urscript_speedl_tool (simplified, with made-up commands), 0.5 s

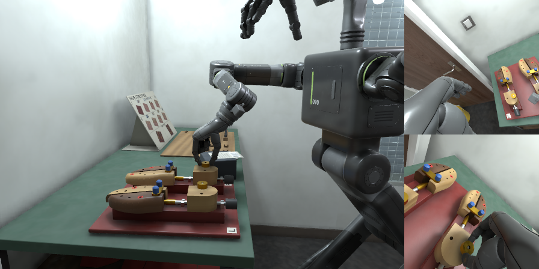R 11 259 778, 0 100 0, -100 0 2, 10, tips 14 29 124, 15 64 125, 7 45 63, -10 43 56, -22 41 51. L 143 -84 574, 0 100 0, 97 0 26, 96, tips 15 12 123, 21 -106 124, 4 -106 125, -13 -107 122, -28 -104 102. Base. Camera 361, 0 22 98, 100 0 0

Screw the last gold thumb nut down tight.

right: speedl(in_tool([0.001, 0.000, 0.000, 0.00, 0.00, 2.05]), a=5)
right: rq_move(255)
right: set_thumb([0.000, 0.000, 0.000])
right: set_index([0.000, 0.000, 0.000])
right: set_middle([0.000, 0.000, 0.000])
right: set_ring([0.000, 0.000, 0.000])
right: set_little([0.000, 0.000, 0.000])
left: speedl(in_tool([-0.001, 0.000, 0.000, 0.00, 0.00, 0.00]), a=5)
left: rq_move(0)
left: set_thumb([0.000, 0.000, 0.000])
left: set_index([0.000, 0.000, 0.000])
left: set_middle([0.000, 0.000, 0.000])
left: set_ring([0.000, 0.000, 0.000])
left: set_little([0.000, 0.000, 0.000])
set_base([0.000, 0.000, 0.000])
